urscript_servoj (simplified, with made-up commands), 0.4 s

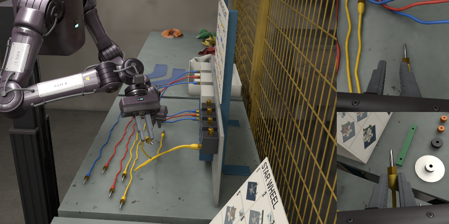R joints -13 43 4 122 -10 -96 87, 439 -455 259, 28 -64 -71, -91 -40 0, 14. L joints 25 -1 -59 69 -10 -108 144, 426 19 61, 9 54 -83, 99 -16 0, 20. Torso joints 925. Base. Camera 545 -1401 771, -4 91 -42, 100 6 2
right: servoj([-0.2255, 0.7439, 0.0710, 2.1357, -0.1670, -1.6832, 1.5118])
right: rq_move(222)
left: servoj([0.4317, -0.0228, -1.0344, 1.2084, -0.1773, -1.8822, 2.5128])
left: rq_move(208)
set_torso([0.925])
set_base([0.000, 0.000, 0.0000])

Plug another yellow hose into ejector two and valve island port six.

right: servoj([-0.2296, 0.7518, 0.0624, 2.1289, -0.1641, -1.6723, 1.5237])
right: rq_move(255)
left: servoj([0.4291, -0.0219, -1.0405, 1.2037, -0.1712, -1.8700, 2.5203])
set_base([0.000, 0.000, -0.0001])
